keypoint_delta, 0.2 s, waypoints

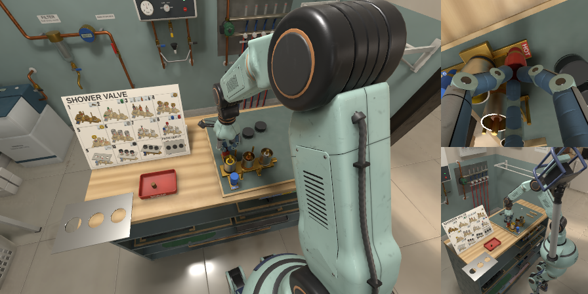R 22 574 454, 0 100 -1, 60 0 80, 8, tips 0 -11 146, 9 7 146, -12 5 146. Base. Head -17 52. Camera 669, 0 78 62, 100 0 0

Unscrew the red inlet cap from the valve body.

R499507501511500488489500507t500497502i504498501m501502501 B500500500
